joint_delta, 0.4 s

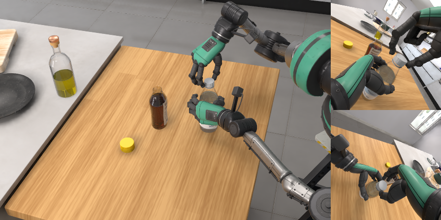R joints -20 59 67 137 83 -99 15, 322 -391 207, -1 0 -100, 100 7 -1, 36, tips 15 20 124, 25 69 125, 6 74 126, -10 42 57, -22 41 52. L joints 69 -9 -85 82 -134 21 -86, 314 -397 123, -50 -80 -34, -85 53 0, 64, tips 15 -7 124, 21 -86 126, 4 -88 126, -13 -89 122, -28 -87 109. Torso joints 255. Camera 879 514 1028, -31 -68 -66, -89 45 -5

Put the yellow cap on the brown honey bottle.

R500500500500500500500517t499492500i499511501m501507500r500498509l501498507 L499500501500497501501524t500512501i500488500m500489500r500489500l500489496
